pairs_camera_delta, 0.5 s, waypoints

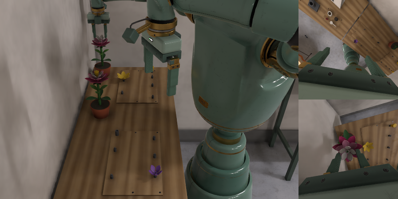R -264 -346 1604, -1 83 56, 100 1 0, 47. L 25 -52 732, -1 83 56, -44 -51 74, 110. Base. Camera 858, 1 -83 -56

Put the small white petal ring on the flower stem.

R: position x=-1 y=+7 z=+5 rotation rx=+0.0 ry=+0.0 rz=+0.0 grip=-7 | L: position x=+0 y=+0 z=+0
